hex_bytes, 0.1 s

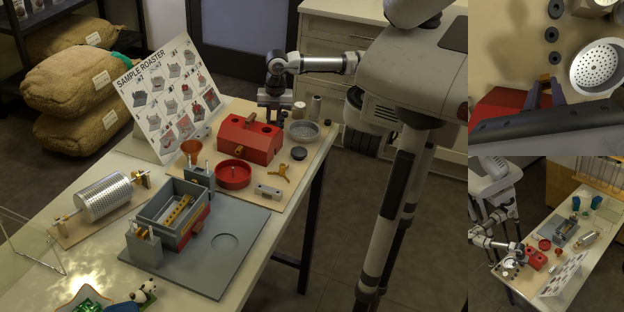R 131 893 1315, 0 100 0, 100 0 -8, 19. Base. Camera 947, 0 62 79, 100 0 0

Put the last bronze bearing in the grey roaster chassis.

7EC7FB6D37F17F37F2FEE800800800
